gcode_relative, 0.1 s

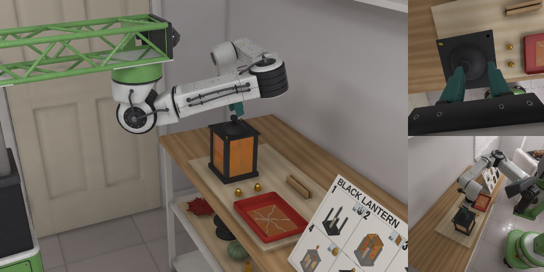R 755 171 291, 28 2 -96, -4 -100 -4, 42. Base. Camera -62 -1167 949, 41 80 -44, 89 -46 -1

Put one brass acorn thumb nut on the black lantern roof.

G91 G1 X4.0 Y-21.2 Z-5.0 A0.6 B-0.5 C0.0 S41.9
